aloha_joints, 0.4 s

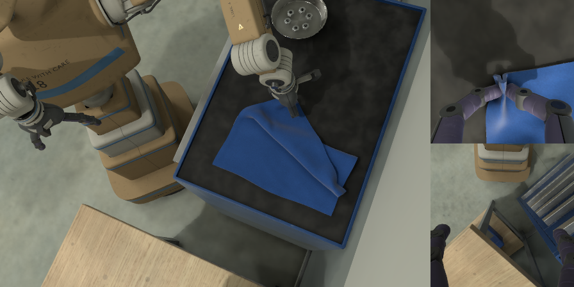R joints 141 -10 -92 84 -84 49 96, 284 4 1121, 0 0 -100, 0 100 0, 126, tips 0 -74 146, 0 74 147. L joints -36 133 19 90 -67 24 -68, 383 541 975, 1 17 -99, 99 -10 0, 2, tips 0 11 142, 0 -8 142. Torso joints 471. Camera 715 351 1947, -30 -3 -95, 37 92 -15
[-0.629, 2.325, 0.329, 1.575, -1.162, 0.410, -1.183, 0.01, 0.000, 0.011, 0.142, 0.000, -0.008, 0.142, 2.454, -0.170, -1.606, 1.468, -1.458, 0.854, 1.674, 1.00, 0.000, -0.074, 0.146, 0.000, 0.074, 0.147, 0.471]

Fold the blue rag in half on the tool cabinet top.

[-0.654, 2.342, 0.336, 1.545, -1.151, 0.423, -1.186, 0.00, 0.000, -0.012, 0.130, 0.000, 0.023, 0.121, 2.455, -0.172, -1.607, 1.466, -1.458, 0.855, 1.672, 1.00, 0.000, -0.074, 0.146, 0.000, 0.074, 0.147, 0.471]
